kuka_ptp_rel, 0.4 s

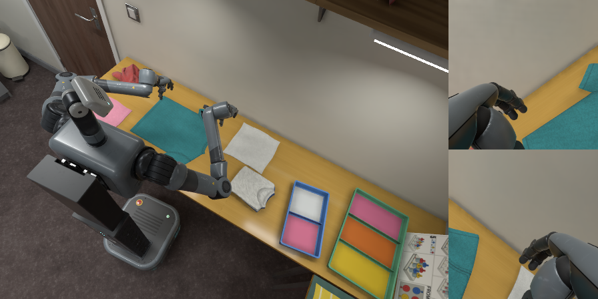R joints 17 47 -17 117 29 -82 40, 582 -286 1017, 0 0 -100, 100 -9 0, 68, tips 17 4 124, 27 88 125, 6 90 125, -16 88 121. L joints 52 52 -62 113 35 -74 71, 599 91 1003, 0 0 -100, -100 5 0, 73, tips 17 -2 124, 28 -91 125, 6 -92 124, -16 -90 121. Torso joints 729. Base. Camera -229 -499 2115, 50 11 -86, 40 -91 11

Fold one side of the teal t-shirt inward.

R: PTP_REL {A1 8.05, A2 -7.62, A3 -10.02, A4 -13.26, A5 -6.77, A6 5.29, A7 2.81}
R: GRIP(54.2)
R: SET_thumb({thumb_x 0.1, thumb_y 4.0, thumb_z 0.1})
R: SET_index({index_x -0.1, index_y -6.1, index_z 0.1})
R: SET_middle({middle_x 0.0, middle_y -6.3, middle_z 0.1})
R: SET_ring({ring_x 0.6, ring_y -6.3, ring_z 0.0})
L: PTP_REL {A1 -2.91, A2 -0.60, A3 -1.76, A4 -9.32, A5 -1.46, A6 9.90, A7 -4.58}
L: GRIP(56.7)
L: SET_thumb({thumb_x 0.1, thumb_y -6.0, thumb_z 0.0})
L: SET_index({index_x -0.4, index_y 6.2, index_z 0.0})
L: SET_middle({middle_x 0.0, middle_y 5.3, middle_z 0.0})
L: SET_ring({ring_x 0.6, ring_y 6.8, ring_z 0.0})
SET_torso({t1 1.2})
